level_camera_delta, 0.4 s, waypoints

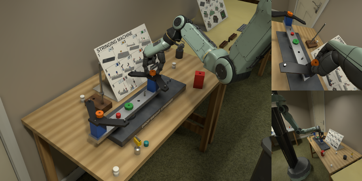R 85 697 1108, 0 100 0, -100 0 3, 14, tips 20 32 149, 21 78 150, 8 54 76, -13 52 67. Base. Camera 895, 0 59 81, 100 -1 0

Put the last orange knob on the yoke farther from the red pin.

R501504500500500500486t502512497i502489497m500500500r500500500 B500500500
